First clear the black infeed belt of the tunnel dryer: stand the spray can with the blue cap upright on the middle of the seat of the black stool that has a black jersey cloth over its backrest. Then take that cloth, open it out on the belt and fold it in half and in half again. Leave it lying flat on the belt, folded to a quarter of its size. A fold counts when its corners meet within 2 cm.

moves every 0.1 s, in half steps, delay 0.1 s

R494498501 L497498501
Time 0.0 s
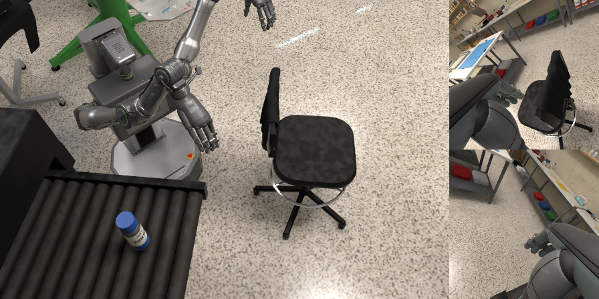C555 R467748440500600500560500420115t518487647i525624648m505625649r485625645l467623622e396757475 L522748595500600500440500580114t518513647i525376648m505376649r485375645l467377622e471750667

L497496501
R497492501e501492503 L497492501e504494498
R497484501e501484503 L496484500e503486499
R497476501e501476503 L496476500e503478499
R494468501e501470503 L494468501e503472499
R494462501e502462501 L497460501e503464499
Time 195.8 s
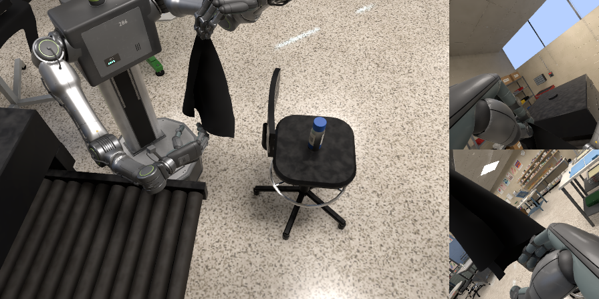C555 R455752450499517599600500501041t518527648i525586649m505586649r485586645l467589630e369776447 L476654460435574483569567528000t516453649i525440649m505442650r485443645l467440630e495685525

R505478563493494500500t500502500i500498500r500495500l500495500
R503478559496496500500t500498501r500498500l500499500
R501478553t500501500r500497500l500497500
R500482545t500506499i500497500m500498500r500496500l500496500
R498486532t499500500i500501500m500501500r500500499l500499500
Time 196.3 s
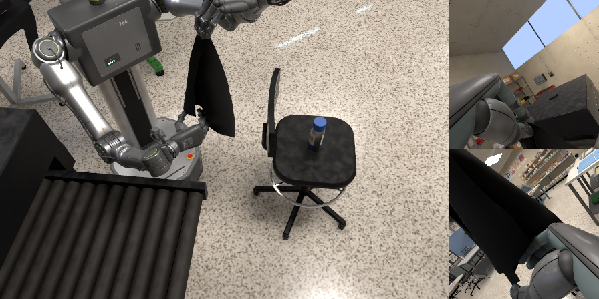C555 R456747463496521598600500504037t518529648i525583649m505584649r485582645l467584630e373779453 L476654460435574483569567528000t516453649i525440649m505442650r485443645l467440630e495685525

R497490519t500504500i500498500m500499500r500498500l501497500
Rt500498501i500499500m500499500r500502500l501502500
Rt500502500m500499500r500499500l500499500
Rt500498500m500499500r500502500l500503500
Ri500501500
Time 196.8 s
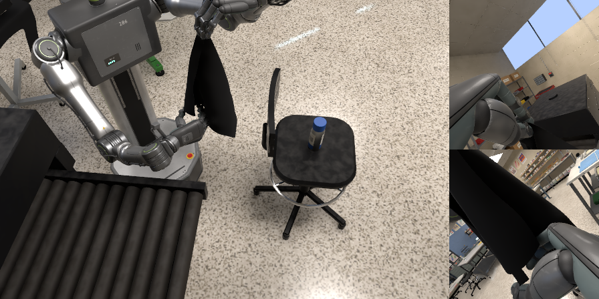C555 R456746466496520598600500505033t518532648i525581649m505582649r485581645l467583630e374780455 L476654460435574483569567528000t516453649i525440649m505442650r485443645l467440630e495685525

hold
hold
hold
R497498501
hold
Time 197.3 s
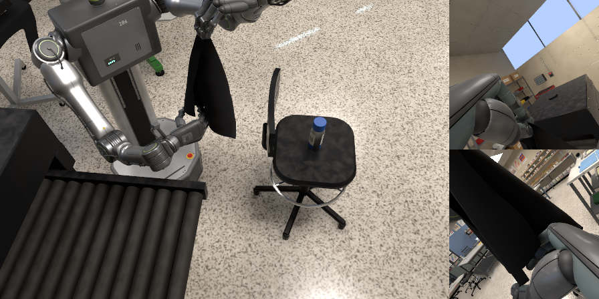C555 R456746466495520598600500505034t518530648i525582649m505582649r485582645l467585630e374780455 L476654460435574483569567528000t516453649i525440649m505442650r485443645l467440630e495685525

hold
hold
hold
hold
hold
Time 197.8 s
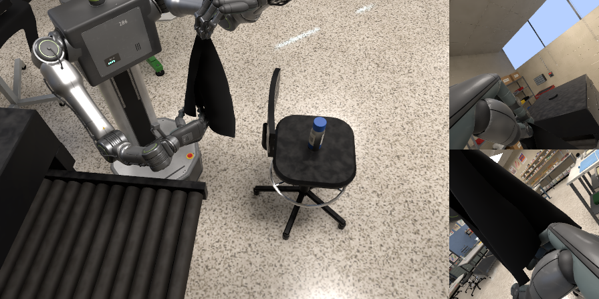C555 R456746466495520598600500505034t518530648i525582649m505582649r485582645l467585630e374780455 L476654460435574483569567528000t516453649i525440649m505442650r485443645l467440630e495685525

hold
hold
hold
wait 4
R495500504t500502500i500499500m500498500r500498500l500498500
R496500507m501500500r500496500l500496500
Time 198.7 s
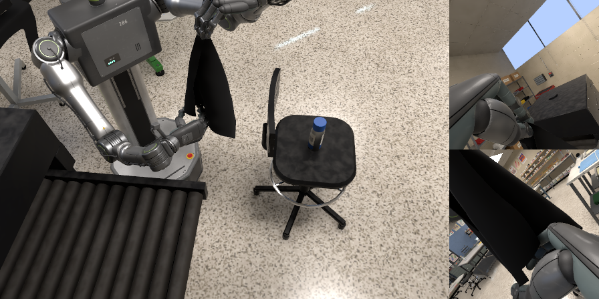C555 R456746466495520598600500505034t518530648i525582649m505582649r485582645l467585630e374780455 L476654460435574483569567528000t516453649i525440649m505442650r485443645l467440630e495685525

R495500508t501506499i500497500m500499500r500495500l500495500
R495500508t500502500i500498500m500498500r500498500l500498500
R496500507t500503500i500496500m500495500r500496500l500497500
R496500507i500496500l500496500
R497500505t500503500i500496500m500495500
